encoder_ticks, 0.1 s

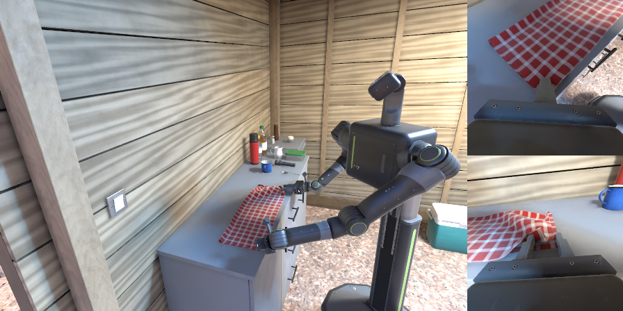R joints -47 32 100 -86 -44 135, 199 -584 23, 70 -70 -17, -71 -71 0, 44. L joints 47 -14 35 43 -65 -89, 604 -143 18, 5 -75 -66, -99 4 -11, 0. Torso joints 802. Camera 1047 769 830, -33 -88 -34, -93 37 -6
1511,2416,3181,1073,1551,3586,44,2581,1885,2444,2534,1314,1032,0,802

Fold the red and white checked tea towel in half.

1511,2416,3181,1073,1551,3585,45,2582,1885,2438,2532,1316,1031,0,802
